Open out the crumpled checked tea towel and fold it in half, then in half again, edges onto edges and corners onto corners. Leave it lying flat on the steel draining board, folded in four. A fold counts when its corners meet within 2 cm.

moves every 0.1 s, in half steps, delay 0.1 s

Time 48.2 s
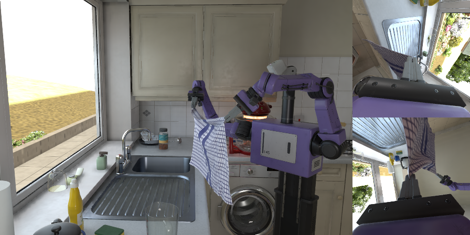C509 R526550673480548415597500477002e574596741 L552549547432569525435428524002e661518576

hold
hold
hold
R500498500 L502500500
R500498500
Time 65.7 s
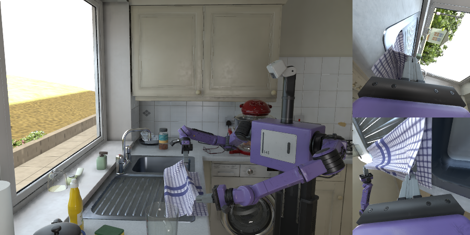C509 R517640684503575434498566575002e595621738 L524637550410524535478403508002e647585520

hold
hold
R478484500500504500500 L474484498498498498500
R454470498500508496500 L446466498498494496500
R436458499500510494500 L424452499498492494500
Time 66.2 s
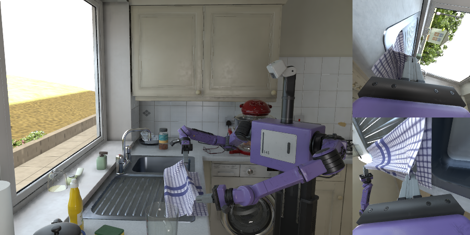C509 R516639684502575434499566575002e592619738 L522636550410524535477403508002e644583522

R428454497500512492500 L414448499498490494500
R428446497500512492500e430460497 L414442497498490494500
R432440495500512492500e430458495 L420436493498490496500
R434434493500512492500 L424432491498490496500
R436434493502512492500 L426430491498492496500
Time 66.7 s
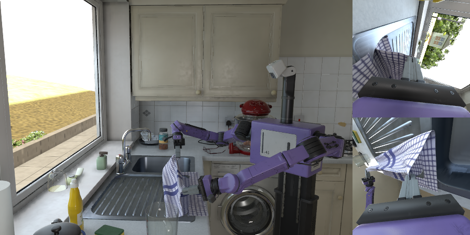C509 R503630684502575433507566575002e581613739 L507627550409528530473404508002e633575532

R440434490502510492500 L434430493498492496500
R448438490500508492500 L448434490498492498500
R462442486 L470440488498492498500
R474446482500502496500 L490444484
R482448480 L502448482500494500500
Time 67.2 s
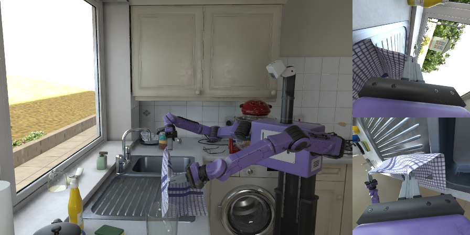C509 R491616682502575434516565574002e567601736 L495613548408531525470405508002e624567548

R486452482500500496500 L508454482500494500500
R488466488500500498500 L506468486
hold
hold
hold
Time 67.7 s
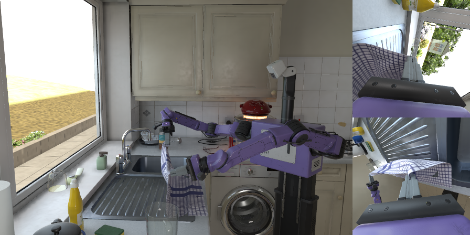C509 R488609679503575434517565574002e563597734 L496606545408531522470405507002e625563548

hold
hold
hold
hold
hold
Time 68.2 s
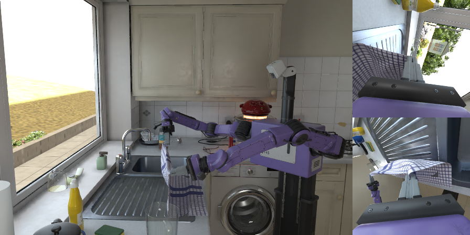C509 R488609679503575434517565574002e563597734 L496606545408531522470405507002e625563548

hold
hold
hold
hold
R510506510 L492508510500502502500
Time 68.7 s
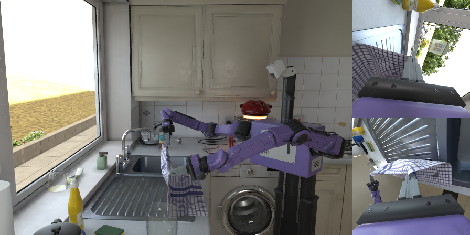C509 R488609679503575434517565574002e563597734 L496606545408531522470405507002e625563548

R518514520500502502500 L482518520500504502500
R524524528500502504500 L478528524500506500500
R524528526 L480534524
R522534520500498504500 L488540516500504500500e486540502
R522536510 L498546508
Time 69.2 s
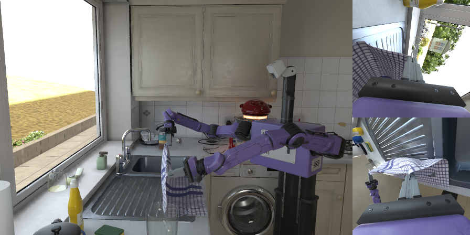C509 R492613683501575434516565574002e568602737 L493610549408531525470405508002e621569551

R530534504500496504500 L520544500500504502500
R540526500500494504500 L542540500500506502500
R550522502500494506500 L558534504500508504500
R556520504500492506500 L566530505502510504500
R558524506500492506500 L568534507502510504500
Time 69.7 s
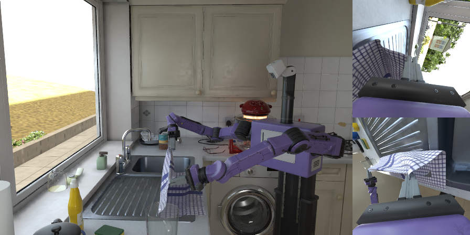C509 R498618684501575434512566574002e574606738 L497618549409530527471405509002e625571544

R558528506500492506500 L568538507502510504500
R558534504500492506500e554542502 L568544505502508504500
R556538504500492506500 L566546505502508504500e556536438
R554542504500492506500 L564548503502508504500
R552546504500492506500 L560552504502508506500
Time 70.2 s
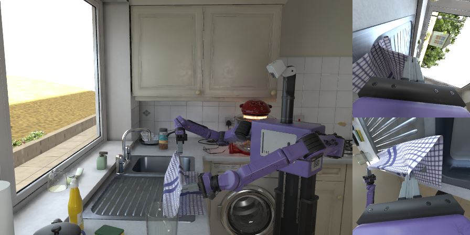C509 R509624685501575434505566575002e585614739 L510626550410528532474404509002e635574530

R548550504500494506500 L558554504502506506500
R544550504500494504500 L554554504502506506500
R532536502 L540538502
R518520500500496502500
R508508500 L508508500
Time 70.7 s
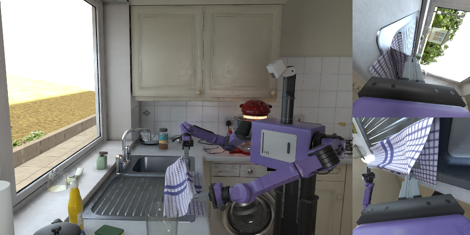C509 R518634685501575434500566575002e595621738 L521636551410524536477403509002e644582522

hold
hold
hold
L502500500
hold
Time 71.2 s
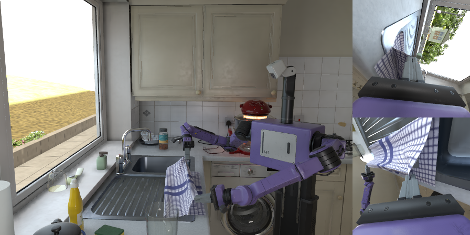C509 R519635685501575434499566575002e596622738 L522637551410524537478403509002e644583522

R498496500 L496498500
R482484500500502498500 L474482500500498498500
R466468500500504496500 L448466500498496498500
R452456502500506494500 L426450501498492496500
R448452502500508494500 L418446501498492496500
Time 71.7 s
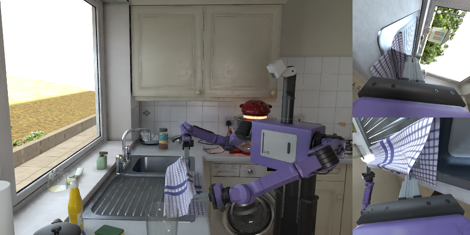C509 R517633685502575434500566575002e593620738 L519635551410525536477403509002e642581524

R448448500500508494500 L418442501498490496500
R450448498500508494500 L422440499498492496500
R454444496500508494500 L428438497498490496500
R454444498500508494500 L432436497498490496500
R458446498500508494500 L434436499498490496500
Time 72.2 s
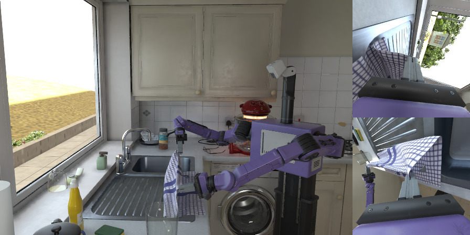C509 R507623685502575434507566575002e582612740 L503624551409528532473404509002e629574537

R460446498502508494500 L440436498498492496500
R470446498502508496500 L450436500498492498500
R480448498500506496500 L462442500
R492468498500502498500 L474470500
R500492498500500500500 L486502498500498500500
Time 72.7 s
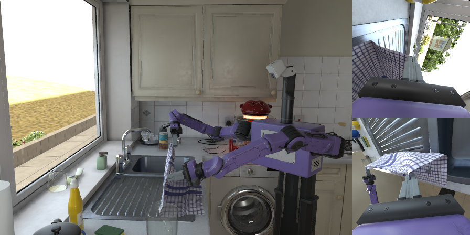C509 R500612685501575434513565574002e574604739 L492612551409531526470405508002e621570551

R508512498500498502500 L500528500
R516522500 L514542498500500500500
R528522502500496504500 L534542498500504502500e526502450
R540520502500496504500 L554538498500508504500e539496430
R548520502500494506500e540534504 L566536501502510504500e549496422
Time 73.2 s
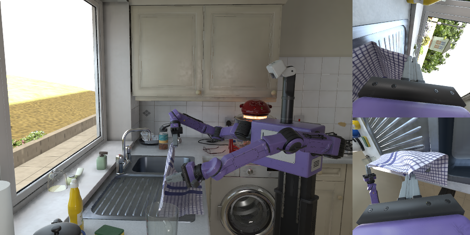C509 R502614685501575434512566574002e577606740 L493617551408531526471405508002e623572547

R552522502500494506500 L572538503502510504500e553502422
R552528502500494506500 L572540503502510504500e553512426
R552532504500496506500 L570544503500510504500e555522430
R552540504500496506500 L570548503502510506500
R552546502500496506500 L568554503502508506500
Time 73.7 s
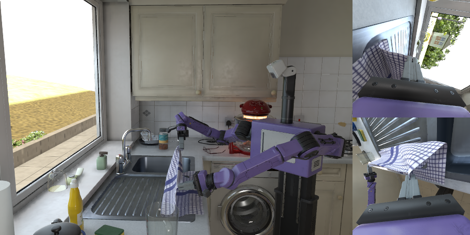C509 R511618685500575434507566575002e585613740 L505624551409528531473404509002e631573535

R550552500500494506500 L566558501502508506500
R544558502500496506500 L562560502502508506500
R536568502500496504500 L556560502502508506500
R528578502 L548558502
R524584502 L542558500502506504500
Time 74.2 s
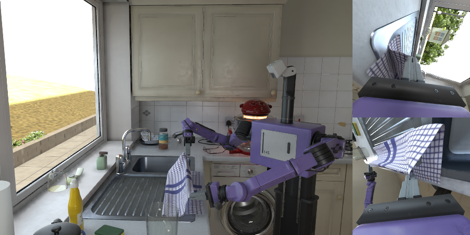C509 R520629686499575434502566575002e596621738 L518636551410525537477403509002e641581525

R520584504e546518492 L536554500502506504500
R514562504e536502500 L526540500
hold
L506508500
hold
